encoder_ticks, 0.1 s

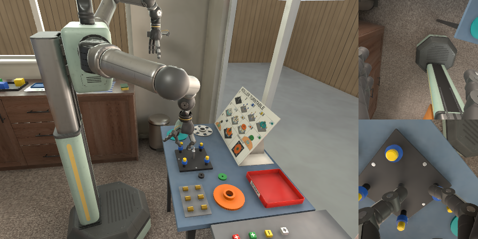R joints 88 60 -110 119 -71 -12 18, 412 -299 92, 0 0 -100, -63 78 0, 28, tips 0 -24 145, 23 99 133, 0 22 146, -23 100 131. L joints 152 47 -129 123 -79 38 -115, 420 268 416, 0 0 -100, 0 -100 0, 126, tips 0 76 145, 23 -74 147, 0 -74 147, -23 -74 147. Torso joints 802. Base. Camera 91 -1064 696, 31 82 -48, 94 -34 4
3044,2732,797,3401,1240,1915,2254,28,0,-24,145,23,99,133,0,22,146,-23,100,131,3779,2586,582,3446,1146,2483,741,126,0,76,145,23,-74,147,0,-74,147,-23,-74,147,802,0,0,2048

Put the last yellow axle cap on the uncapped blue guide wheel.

3042,2630,786,3374,1252,1916,2243,28,0,-24,145,23,102,129,0,22,146,-23,102,130,3779,2588,583,3449,1146,2482,743,126,0,76,145,23,-74,147,0,-74,147,-23,-74,147,803,0,0,2048
